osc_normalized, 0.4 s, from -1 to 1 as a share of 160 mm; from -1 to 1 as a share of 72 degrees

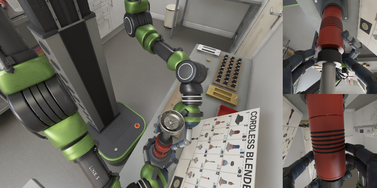R 478 -82 899, -31 94 -14, -95 -32 -1, 53, tips 0 -36 146, 12 35 146, -12 34 146. L 478 -72 955, -14 -63 -77, 97 -23 0, 59, tips 0 39 145, 12 -37 147, -12 -38 147. Base. Camera 521 -265 1434, -38 47 -79, 78 63 0

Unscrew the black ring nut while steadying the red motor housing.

[0.000, 0.000, 0.000, 0.000, 0.000, 0.000, 0.39, 0.000, 0.000, 0.000, 0.000, 0.000, 0.000, 0.000, 0.000, 0.000, -0.004, -0.003, 0.002, 0.000, 0.000, 0.013, 0.22, 0.000, -0.037, 0.000, 0.000, 0.033, 0.000, 0.000, 0.033, 0.000, 0.000, 0.000, 0.000]
